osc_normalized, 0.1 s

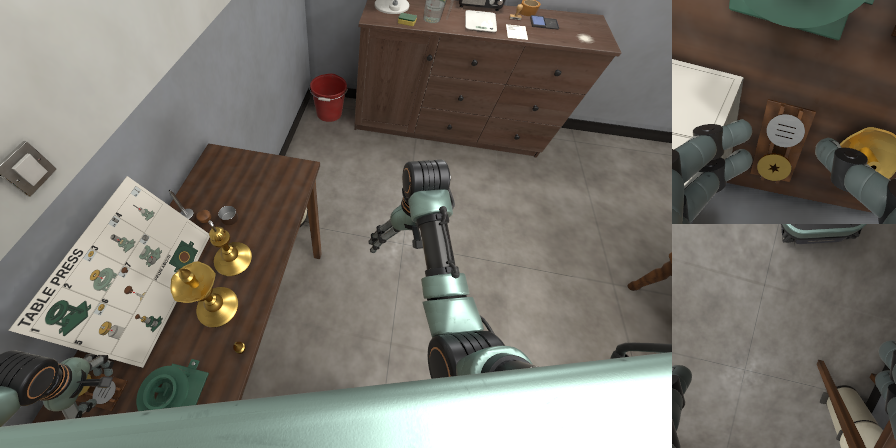R 482 -207 1017, 0 0 -100, 0 100 0, 126, tips 0 -75 146, 12 74 147, -12 74 147. L 240 515 916, 4 13 -99, -99 12 -2, 44, tips 0 31 146, 12 -30 147, -12 -30 147. Base. Camera 121 -5 1693, 54 -5 -84, -10 -100 0

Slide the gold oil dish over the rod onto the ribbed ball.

[0.000, 0.000, 0.000, 0.000, 0.000, 0.000, -1.00, 0.000, 0.000, 0.000, 0.000, 0.000, 0.000, 0.000, 0.000, 0.000, -0.111, 0.094, -0.054, -0.017, 0.008, 0.028, 0.30, 0.000, 0.000, 0.000, 0.000, 0.000, 0.000, 0.000, 0.000, 0.000, 0.000, 0.000, 0.000]
